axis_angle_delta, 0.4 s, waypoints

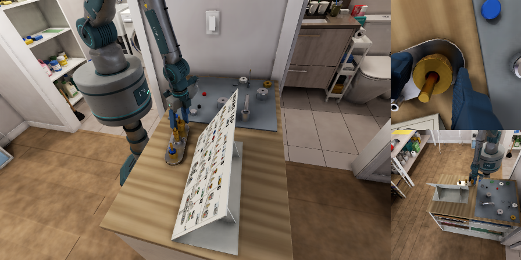R 445 -161 47, 0 1 -100, 52 86 1, 54. Base. Camera 694 -761 615, -23 68 -70, 97 24 -8

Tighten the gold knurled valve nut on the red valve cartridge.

position: -1.2 0.4 0.0; rotation: 0.00 0.00 1.00 25.8
